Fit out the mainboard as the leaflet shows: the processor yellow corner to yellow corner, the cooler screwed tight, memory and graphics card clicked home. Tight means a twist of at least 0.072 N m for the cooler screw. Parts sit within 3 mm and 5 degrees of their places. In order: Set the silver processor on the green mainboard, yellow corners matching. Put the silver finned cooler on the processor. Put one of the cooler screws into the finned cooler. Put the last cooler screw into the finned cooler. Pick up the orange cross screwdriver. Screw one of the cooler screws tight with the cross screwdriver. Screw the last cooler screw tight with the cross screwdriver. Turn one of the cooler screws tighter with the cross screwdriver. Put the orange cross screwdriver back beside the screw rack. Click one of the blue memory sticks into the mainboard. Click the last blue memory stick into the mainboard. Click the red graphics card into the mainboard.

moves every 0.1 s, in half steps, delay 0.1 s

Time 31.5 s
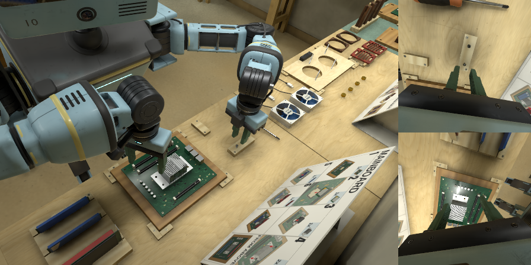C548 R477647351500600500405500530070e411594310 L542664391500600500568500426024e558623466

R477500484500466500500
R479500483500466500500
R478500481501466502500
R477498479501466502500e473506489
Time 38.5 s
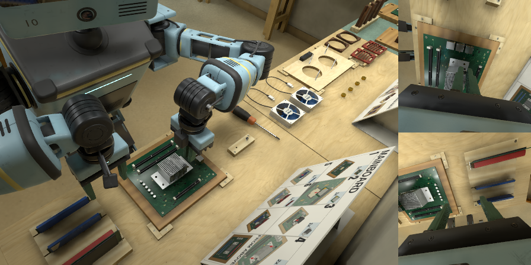C548 R458646336500600500426500432070e390604301 L504659367499600501568501426008e549618428

L500516500
L501508502
hold
hold
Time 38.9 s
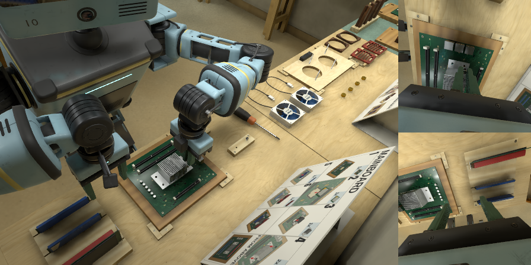C548 R458646336500600500426500432070e390604301 L504663367499600501568501426008e549620429

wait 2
L498502501
L498506501
L500508500
L500510500
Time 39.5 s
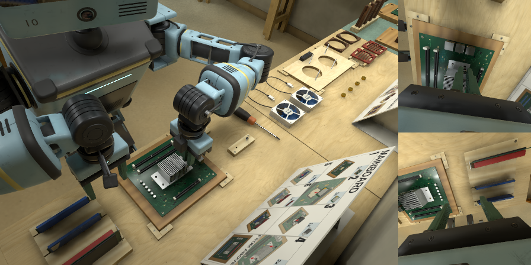C548 R458646336500600500426500432070e390604301 L504663367499600500568501426008e549620429

L498512501
L498512501
L498510501
hold
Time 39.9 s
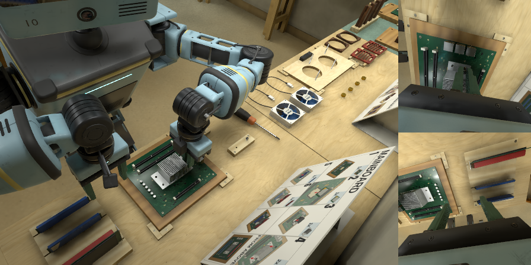C548 R458646336500600500426500432070e390604301 L503666367499600501568501426008e549622429

L497502499
hold
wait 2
L502500499
hold
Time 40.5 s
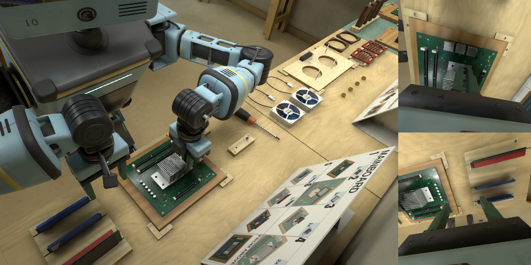C548 R458646336500600500426500432070e390604301 L503666367499600501568501426008e549622429

L502500499
L502500499
hold
hold
L499500498
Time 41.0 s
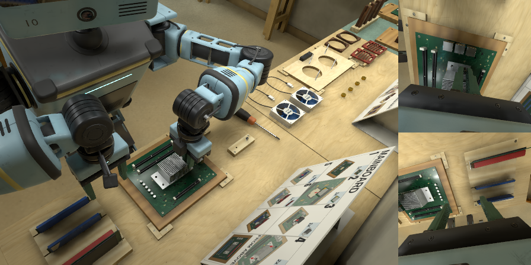C548 R458646336500600500426500432070e390604301 L503666367499600500568501426008e549622429

hold
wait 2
L501502502
hold
L501502502
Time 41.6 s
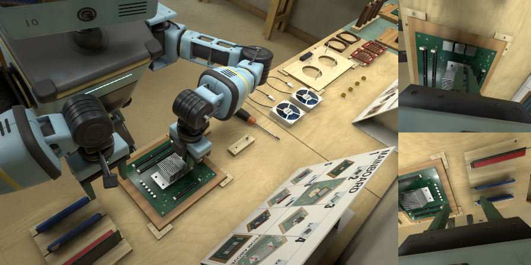C548 R458646336500600500426500432070e390604301 L503666367499600500568501426008e549622428

L501502502
L500504500
L500504500
L502504499
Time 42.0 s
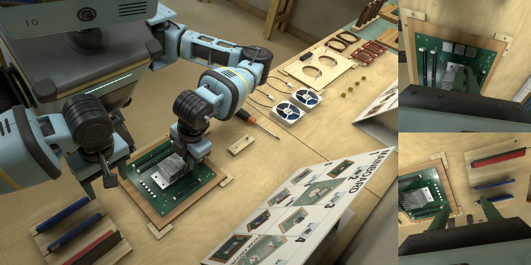C548 R458646336500600500426500432070e390604301 L503667367499600500568501426008e549623429

L501504497
L499504498
L497502499
hold
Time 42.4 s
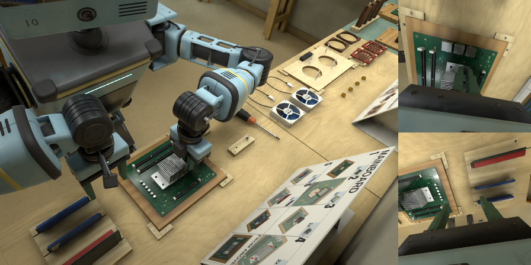C548 R458646336500600500426500432070e390604301 L503668367499600500568501426008e549623428

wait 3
L501500502
L501502502
hold
L502502499
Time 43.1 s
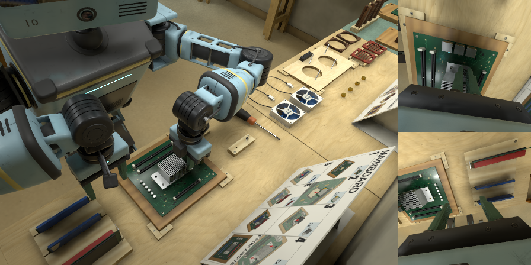C548 R458646336500600500426500432070e390604301 L503668367499600500568501426008e549623429

L503504501
hold
L503504501
hold
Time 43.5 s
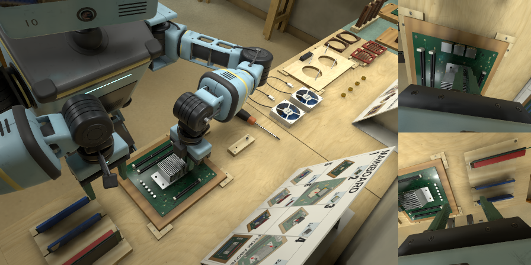C548 R458646336500600500426500432070e389604301 L504669367499600500568501426008e549624429

hold
hold
L502502499
hold
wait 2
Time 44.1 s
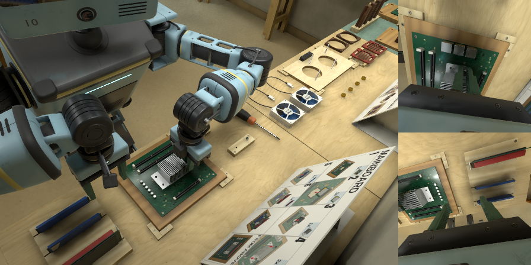C548 R458646336500600500426500432070e390604301 L504669367499600501568501426008e549624429

hold
L502500499500500500507
hold
hold
hold
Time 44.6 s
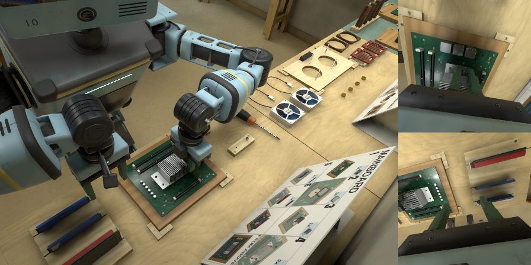C548 R458646336500600500426500432070e390604301 L504669367499600501568501426015e549624429

hold
L500498500
L500492500
L501484502
L501476502500500500504
L502470503
